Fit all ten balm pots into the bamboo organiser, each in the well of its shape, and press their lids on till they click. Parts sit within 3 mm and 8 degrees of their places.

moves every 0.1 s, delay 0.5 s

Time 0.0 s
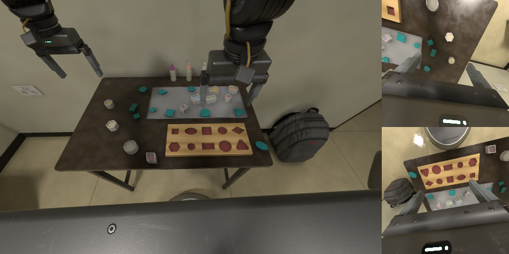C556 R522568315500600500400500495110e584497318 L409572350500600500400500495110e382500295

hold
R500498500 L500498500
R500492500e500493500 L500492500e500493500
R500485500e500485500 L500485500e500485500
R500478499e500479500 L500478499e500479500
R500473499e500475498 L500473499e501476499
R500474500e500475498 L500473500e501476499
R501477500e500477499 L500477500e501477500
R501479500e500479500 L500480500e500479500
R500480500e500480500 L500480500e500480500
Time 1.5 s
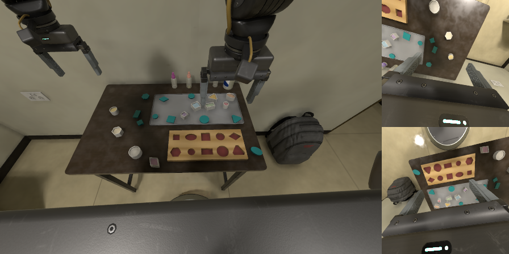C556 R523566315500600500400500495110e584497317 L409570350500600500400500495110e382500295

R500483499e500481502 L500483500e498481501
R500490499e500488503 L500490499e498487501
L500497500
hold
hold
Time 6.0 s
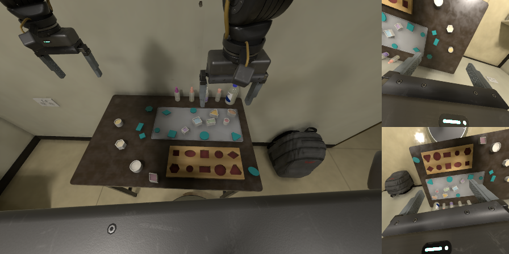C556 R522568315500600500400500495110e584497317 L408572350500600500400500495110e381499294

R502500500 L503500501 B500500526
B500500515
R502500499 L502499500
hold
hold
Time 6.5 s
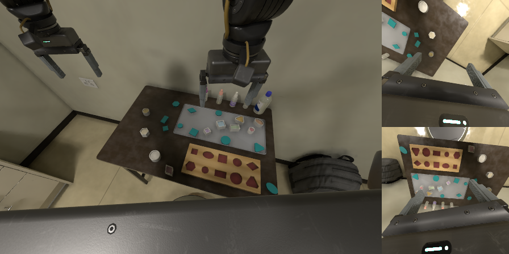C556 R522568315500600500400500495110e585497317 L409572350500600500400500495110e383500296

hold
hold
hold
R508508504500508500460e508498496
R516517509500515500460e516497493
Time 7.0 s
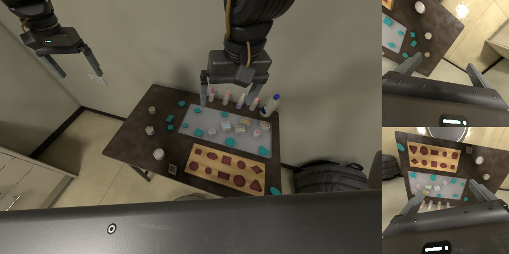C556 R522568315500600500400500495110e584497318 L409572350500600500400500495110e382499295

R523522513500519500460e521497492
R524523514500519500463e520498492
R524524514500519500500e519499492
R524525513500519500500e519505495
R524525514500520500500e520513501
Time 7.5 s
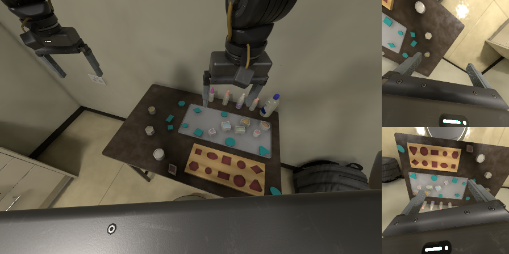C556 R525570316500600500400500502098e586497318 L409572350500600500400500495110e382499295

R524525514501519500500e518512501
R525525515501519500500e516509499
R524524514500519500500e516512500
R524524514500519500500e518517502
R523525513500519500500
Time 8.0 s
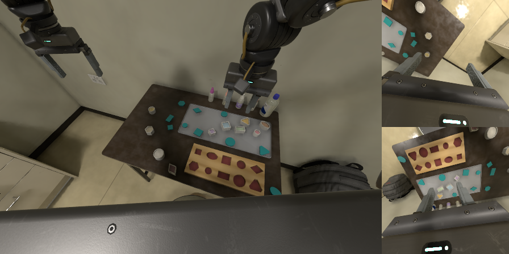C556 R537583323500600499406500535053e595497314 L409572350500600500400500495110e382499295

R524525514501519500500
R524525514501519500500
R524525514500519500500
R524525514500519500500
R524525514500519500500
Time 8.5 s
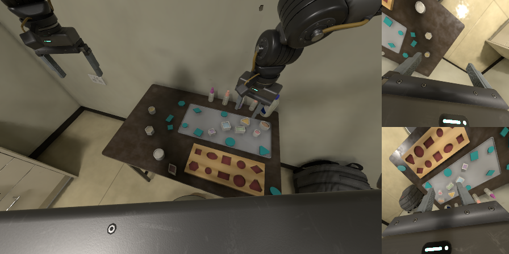C556 R549596331500600499424500565053e604504315 L409572350500600500400500495110e382499295

R524525514501519500500
R524525514501519500500
R524525514500519499500
R524525513500520499500
R523525514501520500500
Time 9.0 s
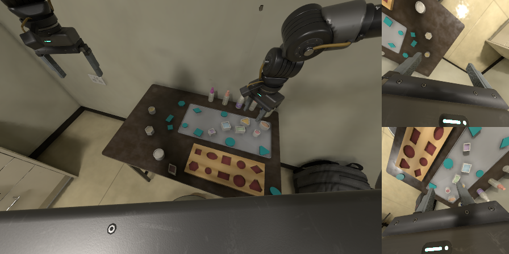C556 R561609338500600499451500587053e613516316 L409572350500600500400500495110e382499295

R523525514501519500500
R524526514500518500500
R524526514500519500500
R523525514501519500500
R523525513501519500500
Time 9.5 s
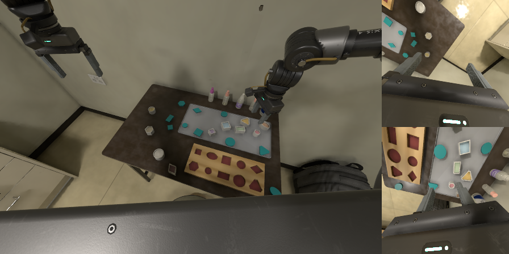C556 R574622345500600500484500599053e619526315 L409572350500600500400500495110e382499295

R523525513500519500500
R524525514500519500500
R524526514501519500500
R523526513501519499500
R522526513500519499500
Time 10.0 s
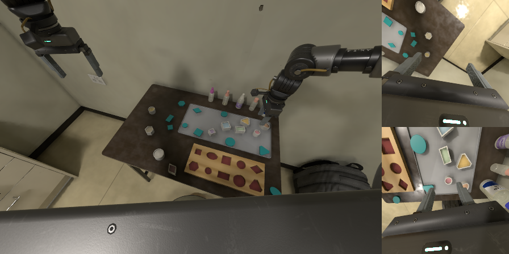C556 R586636353500600500518500598053e623536315 L409572350500600500400500495110e382499295

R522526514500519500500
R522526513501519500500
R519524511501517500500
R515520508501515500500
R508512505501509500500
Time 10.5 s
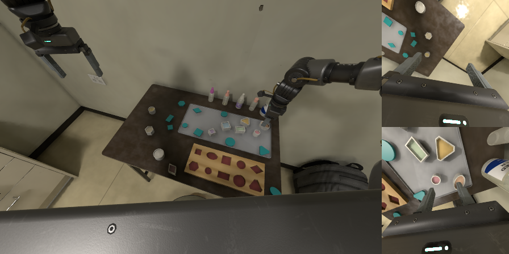C556 R598650360500600500551500586053e625546315 L409572350500600500400500495110e382499295

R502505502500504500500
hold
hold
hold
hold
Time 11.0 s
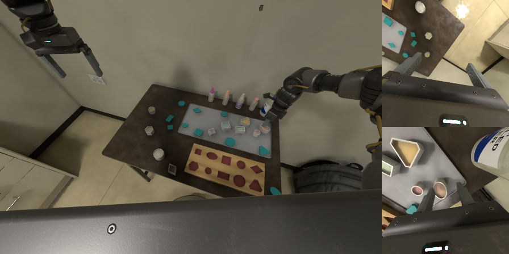C556 R608662365500600500574500567053e622556316 L409572350500600500400500495110e381499295

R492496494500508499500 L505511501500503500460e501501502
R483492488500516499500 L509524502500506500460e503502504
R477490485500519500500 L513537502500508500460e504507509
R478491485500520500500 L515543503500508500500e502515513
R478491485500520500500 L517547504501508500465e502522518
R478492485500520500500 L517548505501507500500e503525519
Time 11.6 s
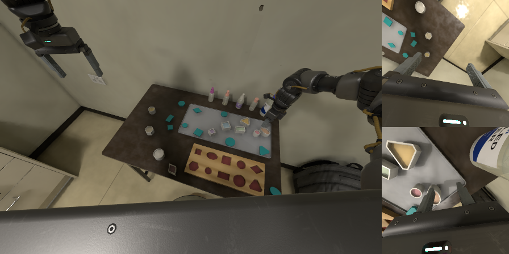C556 R608662366500600500575500566053e622558317 L409572350500600500400500495110e382499295

R478492485500519500500 L517548504500507499500e505525519
R477492484500520500500 L517548503500508499500e507528520
R478492485500520501500 L518547503501508500500e505535520
R478492485499520501500 L518548504501508500500
R478492485499520500500 L517548504500508500500
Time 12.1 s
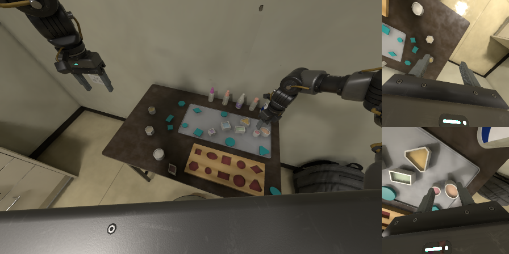C556 R598658359500600500592500538053e625556315 L416591351500600500400500508066e383505301

R477492485500520500500e494497505 L517548504500508500500
R477492484500520500500 L517548503500507499500
R477492484500519500500 L516547503501507499500
R477493484499519500500 L516549503501508500500
R477493485499520500500 L516548504501508500500
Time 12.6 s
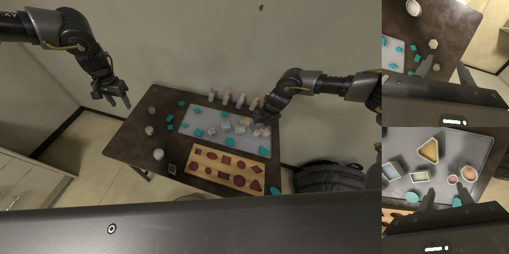C556 R586654351500600500600500503053e626556314 L425616353500600500402500521060e387521312

R478494485500520500500e490497508 L516547504500508500500
R478495485500519500500e486490511 L514544504500507500500
R478496485500518501500e485492511 L511537502501507500500
R480498486499515500500 L507527501501506500500
R488501491499510500500 L504515500
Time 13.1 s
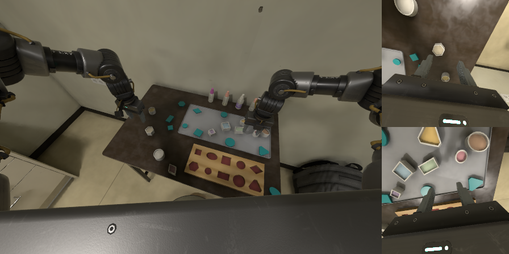C556 R574651343500600500595500469053e622556317 L433642355500600500406500534060e395539321

R495502496
hold
L500500500
hold
L500500500500501500500
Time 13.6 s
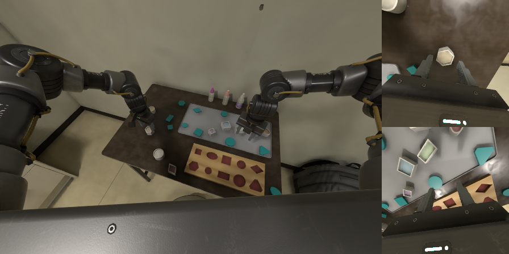C556 R563647335500600500580500440053e616552321 L440661357500600500411500546060e404553325

hold
hold
L498504499500502500500
L497508499500504500500e498509499
L497511499500504500500e497513498
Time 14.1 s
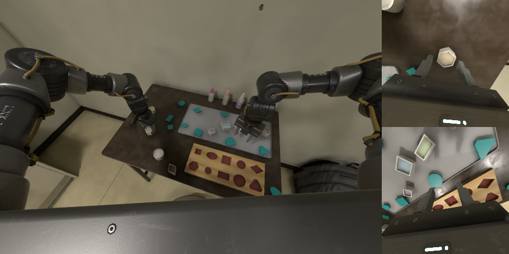C556 R562648334500600500577500437053e615553322 L440663357500600500412500547060e405554325

L499510500e498513498
L500509500
L500505501
hold
hold
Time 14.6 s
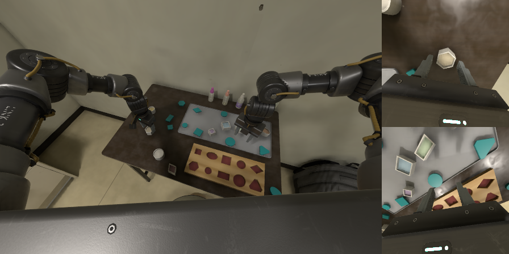C556 R562648334500600500578500437053e615553322 L440665357500600500413500550060e404556325

L500500500500500500475
hold
hold
hold
hold
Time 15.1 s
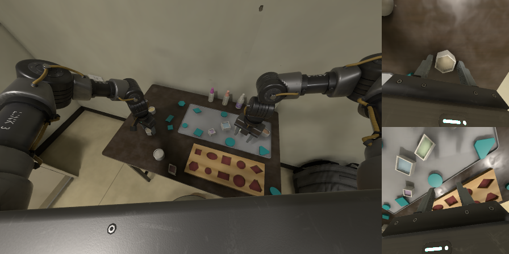C556 R562648334500600500578500437053e615554322 L440669357500600500414500552060e404561324

hold
R501500502500501500511 L501498499
R505502509500504500500 L504490497
R510505517500507500500 L508481493500501500500
R512506522500509500500 L517480486500507500500
R513506523501509500500 L526484479500514500500
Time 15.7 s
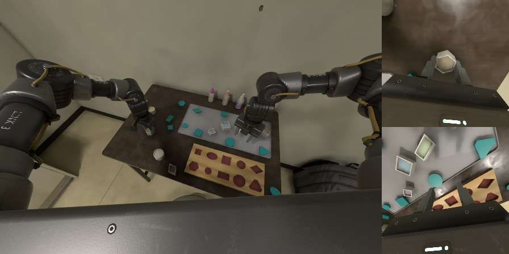C556 R562648334500600500578500437053e615554322 L440669357500600500414500552043e404561324

R513506523501509500500 L530490475500518500500
R513507522500509500500 L530493475500519500500e517491506
R512507523500509500500 L531495475499519500500
R512507523500508500500 L531496475499519500500
R512507523501508500500 L531496475500519500500
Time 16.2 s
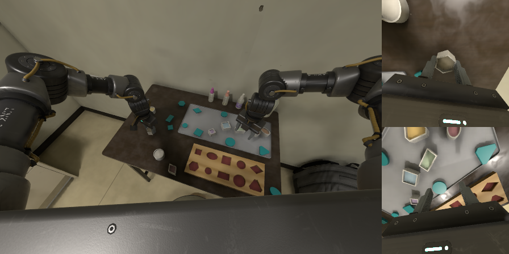C556 R566650342500600499571499429064e616555321 L445662353500600500418500557043e404557324

R512507522501509500500 L531497475500519500500
R512507522500509500500 L531498474500519500500
R512508522500509500500 L531499474499519500500
R512509522501509500500 L531500474499519500500e532499504
R512510522501508500500e491506505 L530500475500519500500
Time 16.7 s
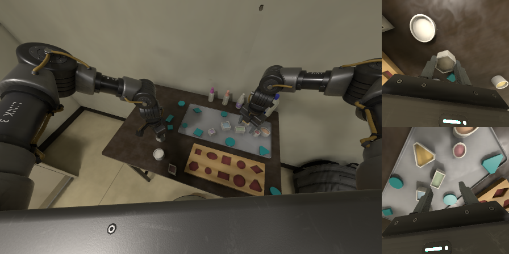C556 R572653353500600499559499419064e616556321 L461659340500600500442500581043e412552327

R511512520500508500500e487505507 L531500474500519500500
R509512518500507500500 L532500474500519499500
R506510510 L531503474500518499500
R502504504501502499500 L530502475500518500500
L530503475500519500500
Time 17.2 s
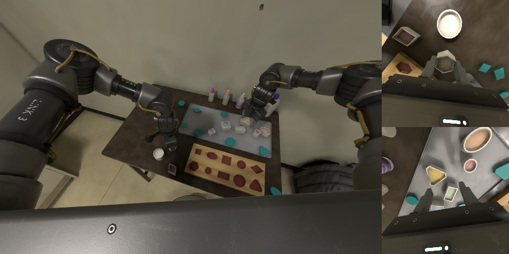C556 R579657365500600500545500411064e613559323 L477657326500600500473500596043e426551329

L530504475500519500500e532510495
L526506479500517500500e527516494
L520507484500514500500e519515495
L511505491500509500500e509512497
L503503496500504500500e500510499
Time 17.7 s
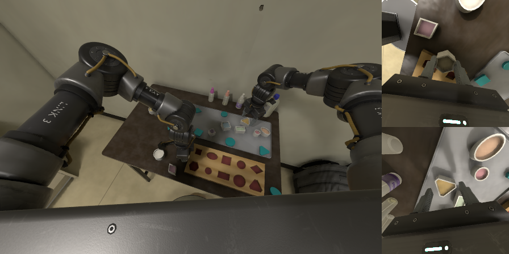C556 R582662371500600500537500407064e608562325 L493659313500600500506500600043e444553329

L500501499
hold
hold
R500502499500501501500 L499502499
R500505497500502501500 L499504499
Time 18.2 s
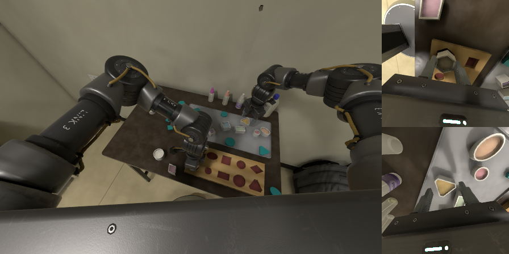C556 R582662371500600500537500407064e608562325 L503662305500600500531500595043e456560327

R500507498 L499507499500501500500
R500508499 L499508500
R500508500 L499508500
R500507500 L500507500
R500505500 L500505500
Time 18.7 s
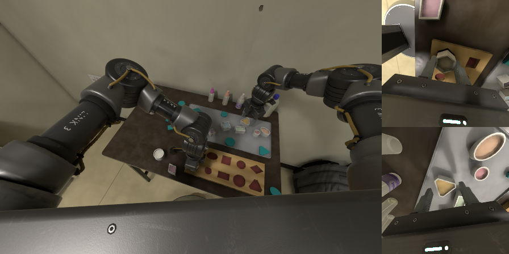C556 R582663371500600500536500407064e608563325 L503663305500600500531500595043e455562327

L500503499
R500501500
R500500500500500500475 L500501499500500500514
L500501500500500500511
hold
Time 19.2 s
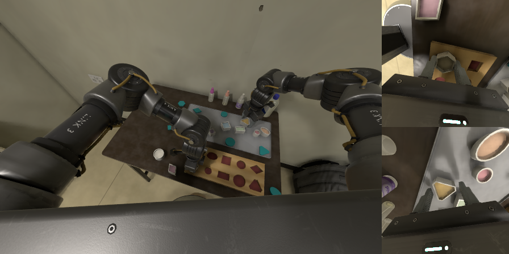C556 R582667370499600500536500407064e608565325 L503667305500600500532500595043e455565326

hold
hold
hold
hold
hold
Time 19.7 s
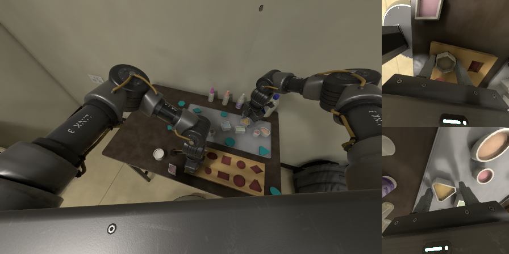C556 R582668370499600500536500407064e607566325 L503667305500600500532500595054e456565326

R500498500 L500498500
R500488500 L500488500
R498477497 L497477500500500500516
R491473486 L480474502
R483477473500499500500 L462478504500501500500
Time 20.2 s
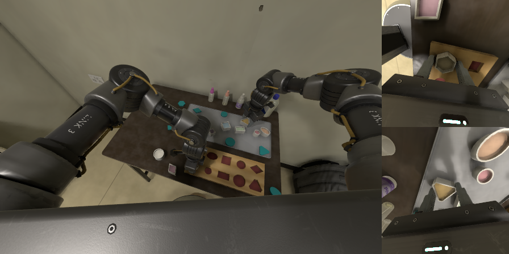C556 R582667370499600500536500407048e607566325 L503667305500600500532500595054e456566326

R476484464500493500500 L449484505e451482508
R474489460499487500500 L444490503500501500500e448486505
R473493458499484500500 L442493500500501500500e446489501
R473494457499484500500 L442494498500502500500e443490498
R473495457499484500500 L443495496
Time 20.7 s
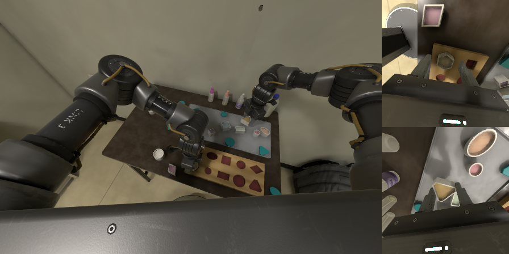C556 R579659367499600500536501407048e610561324 L497659305500600500532500595070e452560327

R473495457499484500500 L443496493499501501500
R473496458500484500500 L443497491499502501500
R473497458500483500500e485501509 L443497490
R473498458499483500500e478496513 L444498487500501500500
R473498458499484500500e471492516 L445499485500501500500e435507466
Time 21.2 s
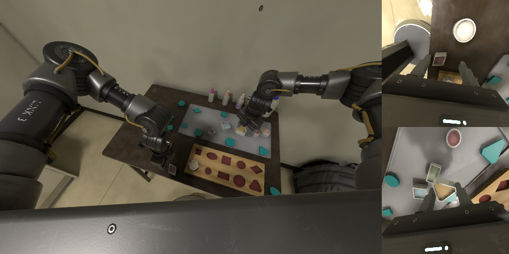C556 R566654346500600500556500417048e615559321 L469654306501600500534499594070e425553329

R473499457500484500500e467497516 L448500483e437512461
R475501459500484500500 L453502482500501500500e446507460
R480503467499485500500 L464504485500502501500e460506468
R486505476499488500500 L475505488e470509474
R493505487500492500500 L488503494e484510484
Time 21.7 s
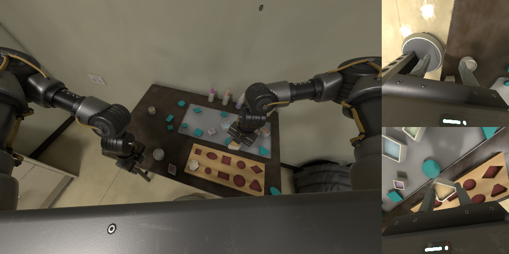C556 R554653326500600500576500435048e609558325 L443652301500600500536500593070e393551320

L496502498500500500500e492508491
R500501500
hold
L500500500
hold
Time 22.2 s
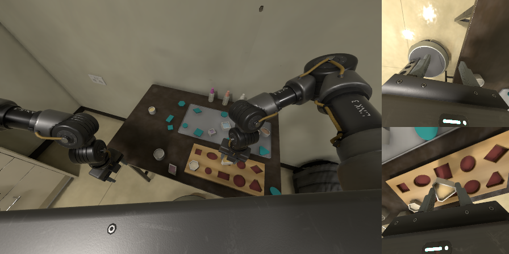C556 R542654307500600500591500459048e593560332 L420654293500600500538500592070e368556302

hold
B500500492
B500500478
L501500501 B500500461
B500500447
R502500499 L502499501 B500500436
B500500429
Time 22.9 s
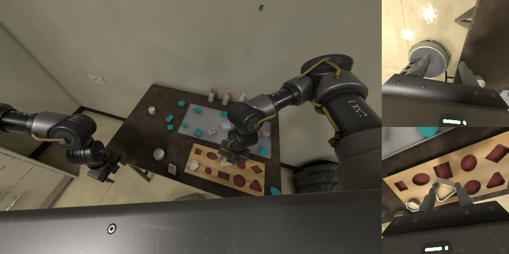C556 R542654307500600500592500461048e591561332 L420654293500600500539500592070e365558300

L501500500 B500500427
B500500430
B500500437
B500500445
B500500458
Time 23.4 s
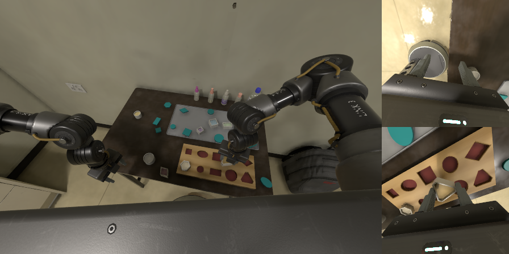C556 R542654306500600500592500461048e591561332 L420654293500600500539500592070e366558300

L499500499 B500500474
R499499500 B500500489
R498499501 L498500498
hold
hold
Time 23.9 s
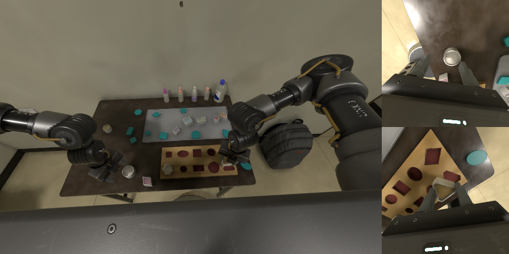C556 R542654306500600500592500461048e591561332 L420654293500600500539500592070e366558300

hold
R501501500 L501501500
R500507500 L500509499
R499514500 L499517499
R499517500 L498521499
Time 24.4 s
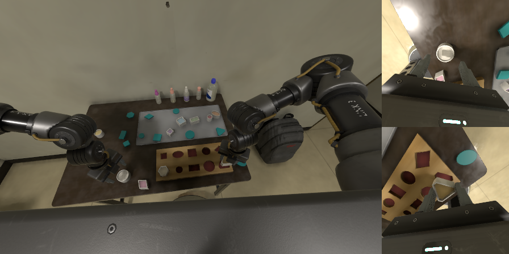C556 R542654307500600500592500461048e591561332 L420654293500600500539500592070e366558300

R499516500 L499520500
R500511500 L500513500
R500505500 L500505500
hold
hold
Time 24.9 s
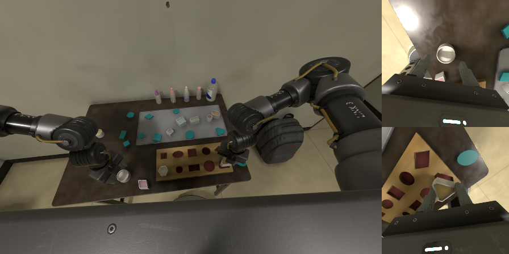C556 R542656307500600500592500461048e591564332 L420657293500600500539500592070e365561299

hold
R500501501500499500500 L500503500
R501504501 L501506501
R501507501 L501507501
R501509500 L500508501
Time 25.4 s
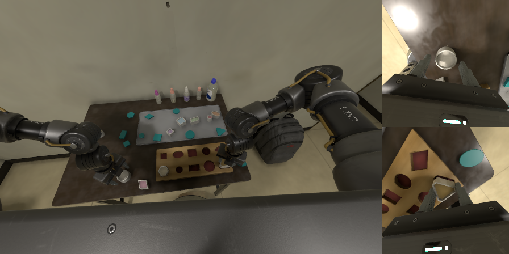C556 R541662307500600500592500461048e591568331 L419663293500600500539500592070e365565298

R500509500 L500508500
R500507500 L500507500
R500504500 L500505500
R500503500
L500501499
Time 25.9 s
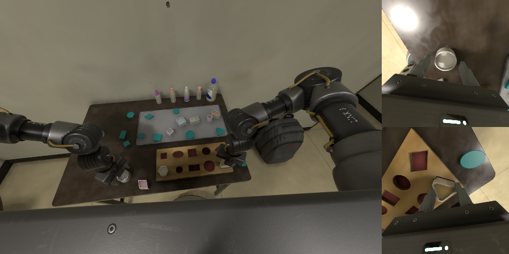C556 R542664307500600500592500461048e592569331 L420666293500600500539500592070e366567298

hold
hold
R500502500500500500514 L500500500500500500475
R500502500500500500510
hold
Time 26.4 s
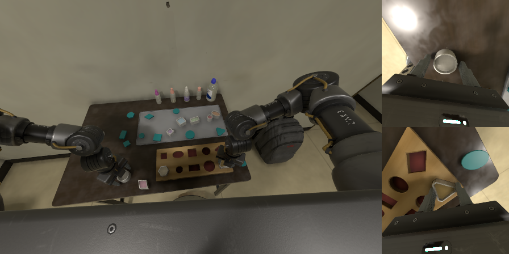C556 R542667307500600500592500461048e592572330 L420669293500600500539500592070e366569297

hold
hold
hold
R500497500 L501498500
R500487500 L503489502
R500478502500501500490 L509478504
